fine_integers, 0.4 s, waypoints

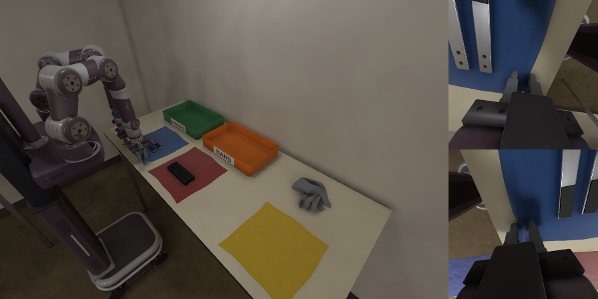R 298 -87 13, 0 0 -100, 100 0 0, 24. L 304 82 13, 0 0 -100, -100 0 0, 25. Base. Camera 28 -1043 760, 53 58 -62, 72 -69 -3
29769,-8684,1316,-22196,-22184,26,2430,30433,8205,1319,22173,-22236,-37,2459,0,0,0

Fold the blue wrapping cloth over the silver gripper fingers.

30374,-8747,1161,-22195,-22185,27,1537,30943,8193,1062,22186,-22236,-23,1588,9,19,0
